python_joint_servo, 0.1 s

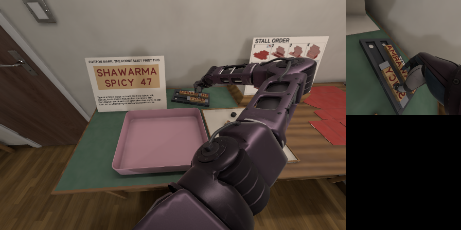R joints 40 103 -66 92 73 -33 43, 360 -594 70, -1 0 -100, 81 -59 -1, 27, tips 12 12 105, 12 66 106, 5 37 62, -9 34 55, -18 33 49. Torso joints 604. Base. Head -49 49. Camera 101 -63 523, 43 -50 -75, -76 -65 0
arm.servo_j([0.690, 1.806, -1.155, 1.601, 1.282, -0.581, 0.754])
arm.gripper.move(0.027)
arm.move_thumb(0.012, 0.012, 0.105)
arm.move_index(0.012, 0.066, 0.106)
arm.move_middle(0.005, 0.037, 0.062)
arm.move_ring(-0.009, 0.034, 0.055)
arm.move_little(-0.018, 0.033, 0.049)
torso.move(0.604)
base.move(0.000, 0.000, 0.000)
head.move(-0.860, 0.849)

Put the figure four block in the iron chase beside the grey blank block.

arm.servo_j([0.815, 1.888, -1.341, 1.565, 1.804, -0.442, 0.014])
arm.move_index(0.013, 0.067, 0.106)
head.move(-0.858, 0.849)
